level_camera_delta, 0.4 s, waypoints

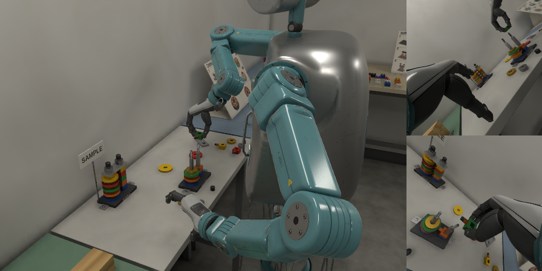R -15 542 1135, 0 100 1, -88 -1 47, 22, tips 15 28 124, 21 64 125, 5 65 125. L -57 628 782, -41 77 49, 49 64 -59, 96, tips 15 12 123, 21 -106 124, 4 -106 125. Base. Camera 710, 0 44 90, 100 0 0

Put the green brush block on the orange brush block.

R495505475500492501485t501510497i500494498m500496499 L500500500 B500500500
